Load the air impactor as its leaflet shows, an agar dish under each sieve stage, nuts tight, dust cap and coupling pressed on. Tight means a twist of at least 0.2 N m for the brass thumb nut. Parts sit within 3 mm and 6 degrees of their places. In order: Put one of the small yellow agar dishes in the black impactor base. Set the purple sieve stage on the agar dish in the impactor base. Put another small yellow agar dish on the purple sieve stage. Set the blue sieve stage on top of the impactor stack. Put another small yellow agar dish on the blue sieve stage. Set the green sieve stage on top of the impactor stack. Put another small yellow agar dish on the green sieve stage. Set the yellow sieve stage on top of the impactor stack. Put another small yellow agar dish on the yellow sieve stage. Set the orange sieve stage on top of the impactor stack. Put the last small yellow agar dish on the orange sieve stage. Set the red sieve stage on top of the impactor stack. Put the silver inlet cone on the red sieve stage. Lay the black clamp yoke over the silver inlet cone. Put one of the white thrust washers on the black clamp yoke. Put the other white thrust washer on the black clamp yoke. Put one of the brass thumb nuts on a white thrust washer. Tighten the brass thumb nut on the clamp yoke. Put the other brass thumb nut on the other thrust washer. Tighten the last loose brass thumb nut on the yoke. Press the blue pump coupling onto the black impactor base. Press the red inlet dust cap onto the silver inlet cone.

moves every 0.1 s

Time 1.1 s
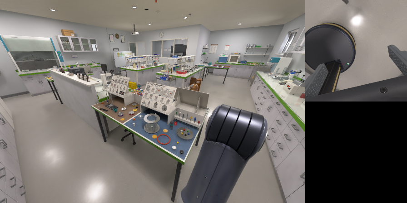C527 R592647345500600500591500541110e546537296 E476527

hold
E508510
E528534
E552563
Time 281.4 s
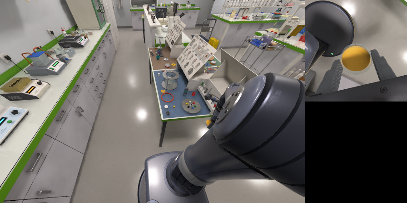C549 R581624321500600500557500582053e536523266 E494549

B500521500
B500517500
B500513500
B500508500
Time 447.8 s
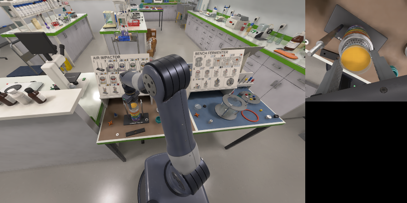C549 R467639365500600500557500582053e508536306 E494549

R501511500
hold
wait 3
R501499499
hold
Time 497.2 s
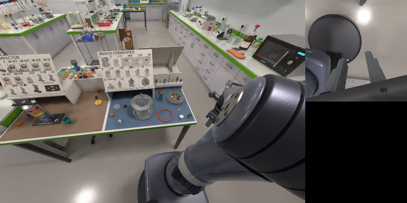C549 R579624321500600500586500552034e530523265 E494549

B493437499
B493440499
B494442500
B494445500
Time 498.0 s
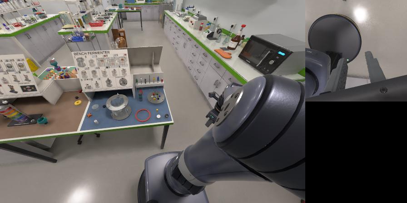C549 R579624321500600500586500552034e531523265 E494549

B497465500
B497470500
B497474500
B497478500
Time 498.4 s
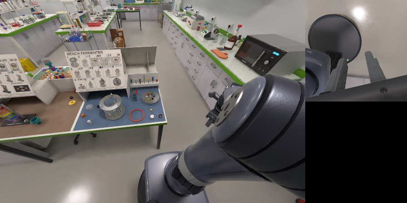C549 R579624321500600500586500552034e532523265 E494549

B498483500
B499488500
B500493500
hold
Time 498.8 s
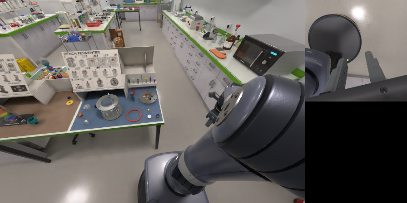C549 R579624321500600500586500552034e533523265 E494549

B500497504
B499492511
B499487518
B500482524
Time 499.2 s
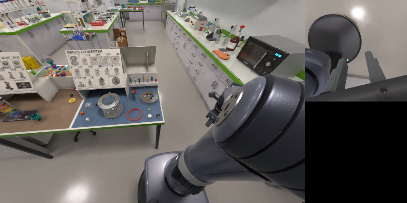C549 R579624321500600500586500552034e533523265 E494549

B501477531
B501472538
B500467544
B500463550
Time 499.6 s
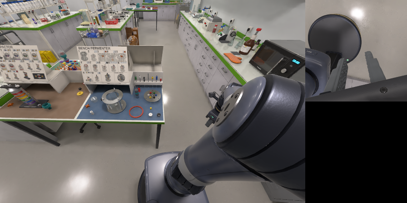C549 R579624321500600500586500552034e532523265 E494549

B501459555
B502456559
B502451565
B502448569
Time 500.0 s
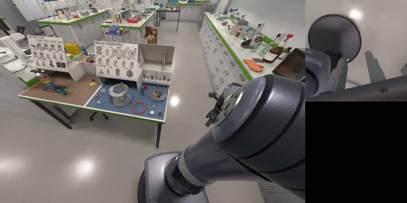C549 R579624321500600500586500552034e534523265 E494549

B502446573
B502444575
B503441579
B503440581
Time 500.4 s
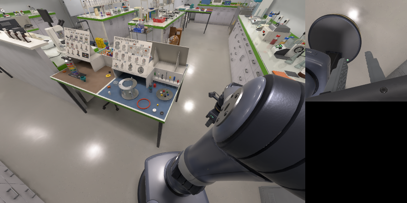C549 R579624321500600500586500552034e530523265 E494549

B504438584
B503438583
B503437584
B503437585
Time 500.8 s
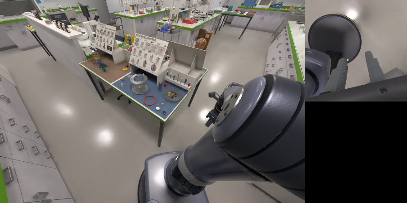C549 R579624321500600500586500552034e530523265 E494549

B504438584
B504438583
B503439581
B503441580
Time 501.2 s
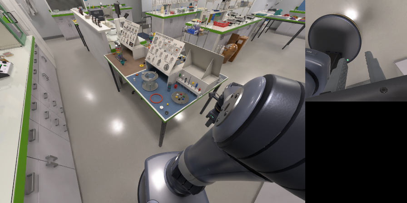C549 R579624321500600500586500552034e530523265 E494549

R500500500 B503443577
B502446572
B502449568
B502453564
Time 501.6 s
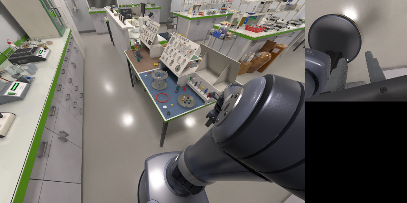C549 R579624321500600500586500552034e531523265 E494549

B502455561
B501459555
B500463549
B500468543
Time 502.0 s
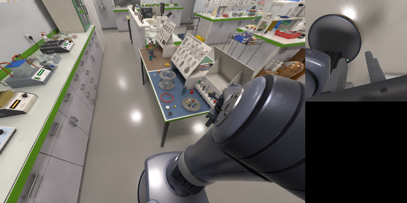C549 R579624321500600500586500552034e531523265 E494549

B501472538
B501477532
B500482524
B499487518
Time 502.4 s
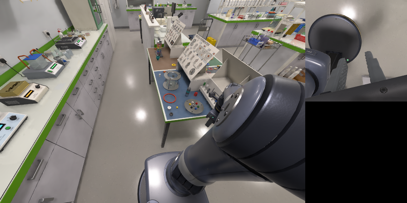C549 R579624321500600500586500552034e532523265 E494549

B500492511
B500496505
B500497501
B500494499
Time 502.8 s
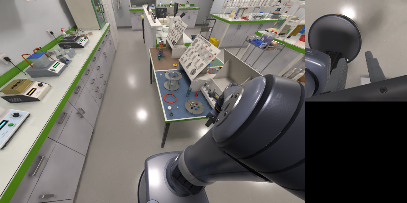C549 R579624321500600500586500552034e533523265 E494549

B500489500
B500484500
B500479500
B500475500
